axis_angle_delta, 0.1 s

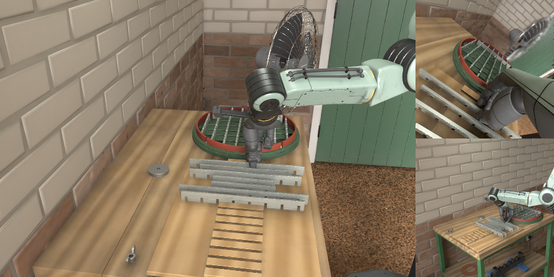R 525 -84 35, 0 0 -100, -32 -95 0, 8, tips 19 43 149, 30 70 150, 8 70 149, -13 48 79. Base. Camera 776 733 514, -14 -88 -44, -99 16 -1

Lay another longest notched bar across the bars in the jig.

position: -0.1 0.0 -0.3; rotation: -0.65 -0.26 -0.71 0.2; gripper: 0.8; thumb: 0.0 0.0 0.0; index: 0.0 0.0 0.0; middle: 0.0 -0.1 0.0; ring: 0.0 0.0 -0.1
base: 0.0 0.0 0.0
